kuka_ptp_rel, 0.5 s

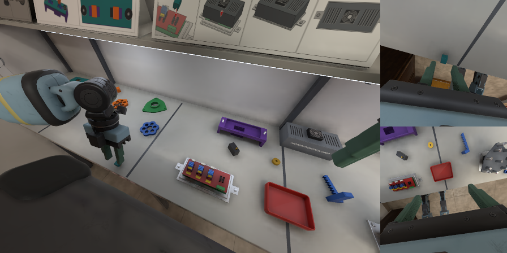R joints 155 49 -87 121 -58 101 -104, 383 -200 258, 0 0 -100, 0 -100 0, 110. L joints 123 79 -92 135 105 -98 61, 302 332 52, -33 -2 -94, 7 -100 0, 37. Torso joints 308. Base. Head 23 49. Camera 217 30 426, 61 26 -75, 39 -92 0

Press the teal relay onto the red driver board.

L: PTP_REL {A1 -3.53, A2 -0.08, A3 -1.72, A4 -0.16, A5 -4.75, A6 3.09, A7 -1.24}
